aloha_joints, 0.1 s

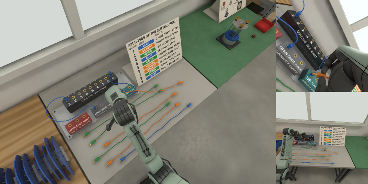R joints -9 29 106 -20 -90 -14, 726 27 151, 15 -38 -91, 99 14 10, 1, tips 22 42 129, 25 70 130, 8 54 75, -14 52 68. Torso joints 614. Base. Camera 384 187 948, 36 -30 -88, -52 -85 7
[-0.162, 0.506, 1.850, -0.341, -1.570, -0.236, 0.01, 0.022, 0.042, 0.129, 0.025, 0.070, 0.130, 0.008, 0.054, 0.075, -0.014, 0.052, 0.068, 0.614, 0.000, 0.000, 0.000]

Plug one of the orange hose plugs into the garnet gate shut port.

[-0.245, 0.523, 1.791, -0.501, -1.496, -0.274, 0.00, 0.023, 0.046, 0.127, 0.025, 0.067, 0.129, 0.008, 0.054, 0.076, -0.014, 0.052, 0.068, 0.614, 0.000, 0.000, 0.000]
